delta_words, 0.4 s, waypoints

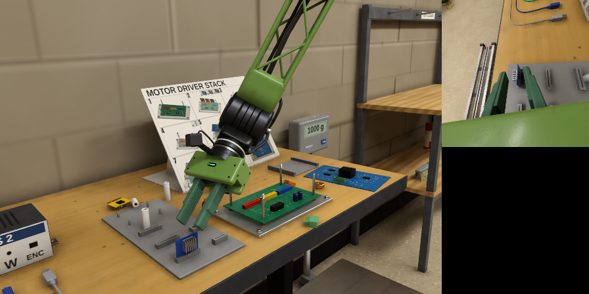R -69 291 569, -47 63 -62, -80 0 60, 30. Base. Camera 1157, -1 26 97, 100 5 0

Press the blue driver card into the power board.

R right 5 down 2 away 2 tipaway 1 cw 12 B500500500
